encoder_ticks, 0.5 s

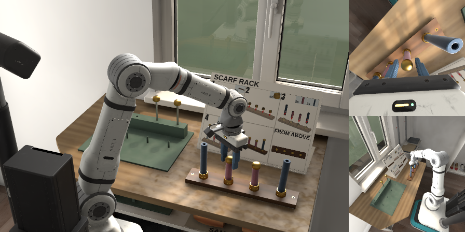R joints 44 15 108 0 57 -9, 397 -327 109, 0 0 -100, 58 82 0, 45. Torso joints 331. Base. Camera -860 -609 1038, 81 31 -51, 35 -94 -1
2551,2214,3276,2050,2701,1947,45,331,0,0,2048

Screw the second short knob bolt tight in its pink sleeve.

2549,2214,3275,2046,2703,1674,45,331,0,0,2048
